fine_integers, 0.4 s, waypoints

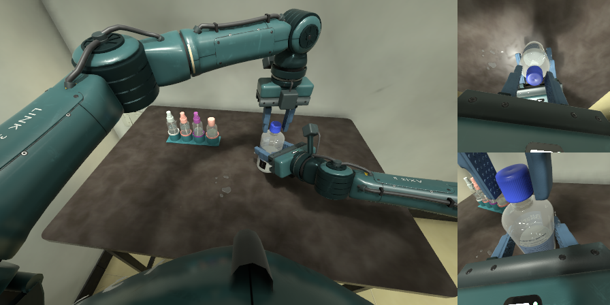R 506 -77 77, 79 51 -34, 54 -84 0, 63. L 497 -81 159, 0 0 -100, 16 -99 0, 42. Base. Head 5 45. Camera 110 7 441, 70 6 -71, 9 -100 0
50606,-7659,7701,-22470,-6591,-15709,6308,49708,-8068,15867,-31300,-2476,-24,4209,0,0,0,877,7857

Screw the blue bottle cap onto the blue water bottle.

50601,-7660,7704,-22458,-6574,-15710,5334,49707,-7957,15842,-27026,-15983,19,4209,-1,0,0,875,7854
